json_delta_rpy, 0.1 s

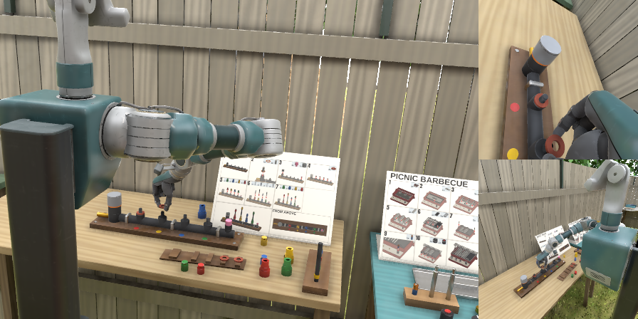R 518 -19 103, 0 0 -100, 50 87 0, 11, tips 15 29 124, 15 66 125, 7 44 63, -10 42 56, -22 42 51. Base. Camera -869 -568 745, 93 20 -30, 22 -97 5

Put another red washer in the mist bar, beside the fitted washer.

{"arm": {"position": {"x": 1.3, "y": 1.7, "z": -3.6}, "grip": 0.00}}
